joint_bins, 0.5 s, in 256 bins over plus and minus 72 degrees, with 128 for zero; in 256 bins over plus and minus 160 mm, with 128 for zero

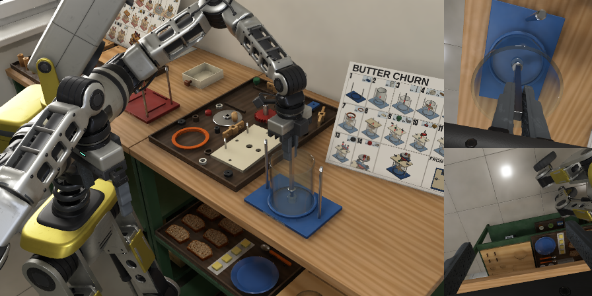R joints 117 57 -70 130 -49 111 -162, 250 -198 350, 0 0 -100, -91 41 0, 110. L joints -55 142 43 93 117 -67 13, 482 245 173, 0 0 -100, 43 90 1, 9. Torso joints 455. Base. Camera 756 -806 970, -33 75 -58, 93 35 -7

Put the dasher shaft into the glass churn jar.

128 128 128 128 128 128 128 255 127 129 128 128 127 129 128 0 128 128 128 128
